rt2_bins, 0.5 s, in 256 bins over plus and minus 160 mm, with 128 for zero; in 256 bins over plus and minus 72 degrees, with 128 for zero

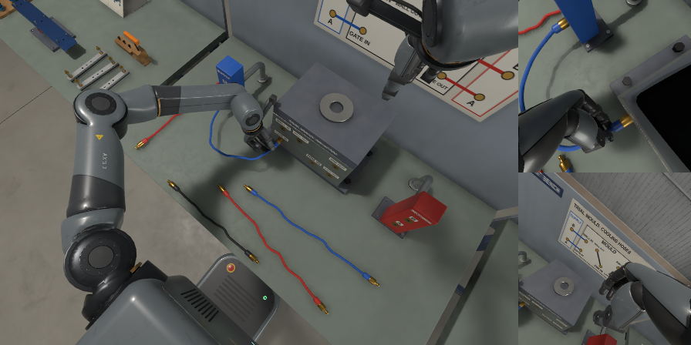R 591 7 553, 0 0 -100, 100 0 0, 30, tips 17 24 124, 26 70 125, 6 70 125, -13 40 67. L 577 219 65, 9 -71 -70, -2 -71 71, 3, tips 16 -36 124, 24 -57 126, 6 -55 124, -13 -42 59. Base. Camera 250 6 871, 27 21 -94, 63 -78 0

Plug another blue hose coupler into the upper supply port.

0 128 128 128 128 128 128 175 128 128 128 128 128 128 128 128 128 128 128 128 118 140 149 128 128 129 171 128 140 130 129 120 129 128 120 129 128 129 132 128 128 128
